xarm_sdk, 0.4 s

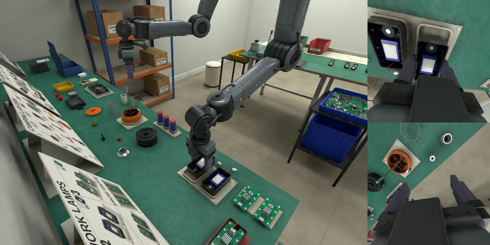R 530 -182 210, 0 0 -100, 0 -100 0, 94. L 284 330 40, -10 -7 -99, 55 -83 0, 56. Base. Camera 440 815 575, -15 -81 -57, -98 18 0
right.set_servo_cartesian([530.3, -182.1, 210.1, -180.0, 0.0, 0.0])
right.set_gripper_position(850)
left.set_servo_cartesian([284.4, 330.3, 39.9, 179.9, 7.3, 33.4])
left.set_gripper_position(502)
base.move(0.0, 0.0, 0.0)

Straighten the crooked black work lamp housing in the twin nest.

right.set_servo_cartesian([530.3, -181.8, 210.0, -180.0, 0.0, 0.0])
left.set_servo_cartesian([284.8, 330.6, 47.9, 179.9, 7.3, 33.5])
left.set_gripper_position(467)
